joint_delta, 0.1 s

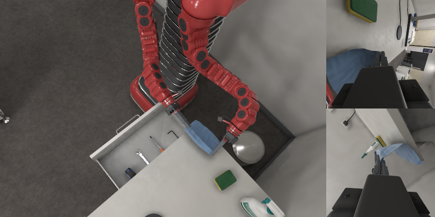R joints -46 8 -8 21 44 -17 78, 347 461 265, 0 99 -17, -71 -12 -70, 2. L joints 77 10 19 24 89 -31 41, 348 640 266, 81 11 -57, 57 8 82, 2. Torso joints 677. Camera 739 561 1395, -29 -21 -93, -75 66 9

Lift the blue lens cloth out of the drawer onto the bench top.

R500500500500499500501502 L501500500500501500499498
